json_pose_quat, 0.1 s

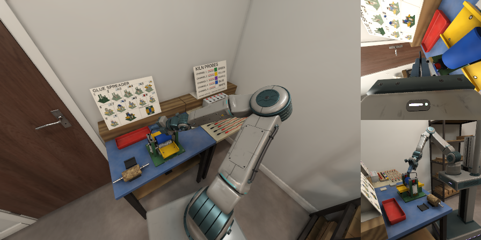R 539 104 1025, 54 69 -48, -23 -43 -87, 4. Base. Camera 2 124 1544, 71 -25 -66, -33 -94 0
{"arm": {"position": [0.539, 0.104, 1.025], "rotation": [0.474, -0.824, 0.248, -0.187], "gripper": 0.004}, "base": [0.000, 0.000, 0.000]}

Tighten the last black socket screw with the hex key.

{"arm": {"position": [0.547, 0.104, 1.035], "rotation": [0.481, -0.830, 0.218, -0.180], "gripper": 0.000}, "base": [0.000, 0.000, -0.001]}
